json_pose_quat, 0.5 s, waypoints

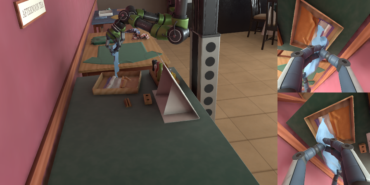R 442 -195 284, 23 9 -97, -88 45 -17, 0, tips 0 -6 142, 12 5 144, -12 6 144. L 482 -27 285, 17 -24 -96, 97 23 11, 0, tips 0 -2 143, 12 -14 146, -12 -18 145. Base. Camera 467 1622 743, -7 -90 -42, -99 11 -7
{"right": {"position": [0.442, -0.195, 0.284], "rotation": [0.123, -0.522, 0.844, -0.022], "gripper": 0.000, "thumb": [0.000, -0.006, 0.142], "index": [0.012, 0.005, 0.144], "middle": [-0.012, 0.006, 0.144]}, "left": {"position": [0.482, -0.027, 0.285], "rotation": [0.142, 0.620, 0.771, -0.043], "gripper": 0.000, "thumb": [0.000, -0.002, 0.143], "index": [0.012, -0.014, 0.146], "middle": [-0.012, -0.018, 0.145]}, "base": [0.000, 0.000, 0.000]}

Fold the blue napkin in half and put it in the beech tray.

{"right": {"position": [0.447, -0.198, 0.252], "rotation": [0.119, -0.517, 0.847, -0.015], "thumb": [0.000, 0.004, 0.137], "index": [0.012, -0.003, 0.140], "middle": [-0.012, -0.003, 0.140]}, "left": {"position": [0.489, -0.030, 0.259], "rotation": [0.135, 0.623, 0.769, -0.044], "thumb": [0.000, -0.014, 0.135], "index": [0.012, 0.001, 0.141], "middle": [-0.012, -0.010, 0.142]}}
